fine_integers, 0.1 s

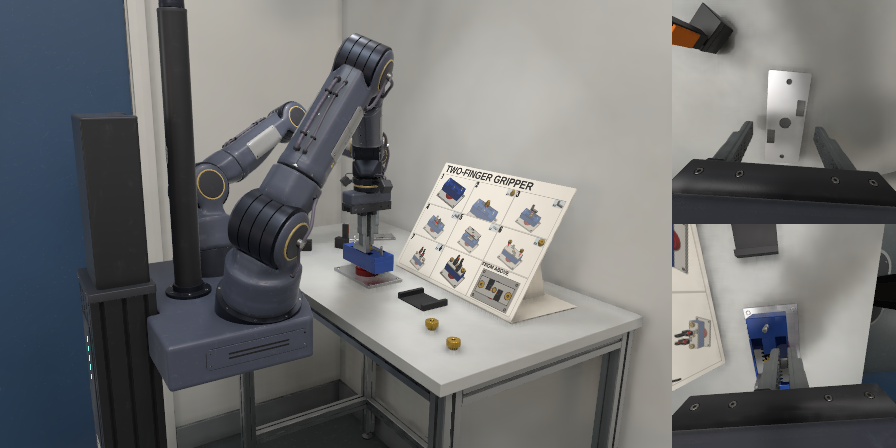R 416 35 954, 0 0 -100, -100 -1 0, 9. L 641 349 889, 0 0 -100, 38 92 0, 78. Base. Camera -314 -1079 1326, 49 84 -24, 87 -50 0
41576,3548,95392,-22313,22086,-52,934,64085,34942,88877,-6153,-30772,-30,7820,0,0,0

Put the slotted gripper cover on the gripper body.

41632,3548,95124,-22304,22085,-46,0,64107,34950,88857,-6154,-30770,-37,7820,12,-4,0
